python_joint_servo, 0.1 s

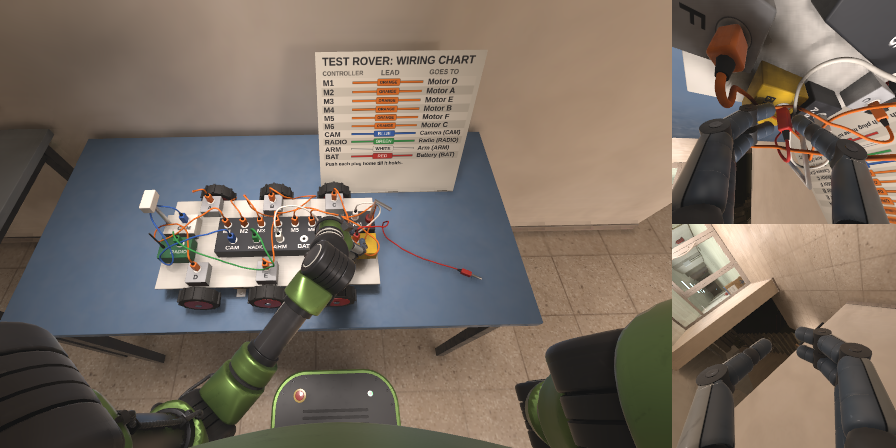R joints 89 15 118 -12 -34 -145, 108 -862 1209, 20 -87 -44, 39 49 -78, 26, tips 0 -22 146, 12 21 147, -12 21 147. L joints -42 -8 118 143 64 81, 468 -57 937, 38 -42 -82, 88 45 18, 18, tips 0 18 145, 12 -18 146, -12 -18 146. Torso joints 658. Base. Head -1 60. Camera 98 -4 1647, 50 -1 -87, -3 -100 0
right.servo_j([1.548, 0.263, 2.059, -0.211, -0.595, -2.525])
right.gripper.move(0.026)
right.move_thumb(0.000, -0.022, 0.146)
right.move_index(0.012, 0.021, 0.147)
right.move_middle(-0.012, 0.021, 0.147)
left.servo_j([-0.731, -0.133, 2.062, 2.487, 1.118, 1.409])
left.gripper.move(0.018)
left.move_thumb(0.000, 0.018, 0.145)
left.move_index(0.012, -0.018, 0.146)
left.move_middle(-0.012, -0.018, 0.146)
torso.move(0.658)
base.move(0.000, 0.000, 0.000)
head.move(-0.026, 1.047)

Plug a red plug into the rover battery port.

left.gripper.move(0.011)
left.move_thumb(0.000, 0.013, 0.145)
left.move_index(0.012, -0.014, 0.146)
left.move_middle(-0.012, -0.014, 0.146)
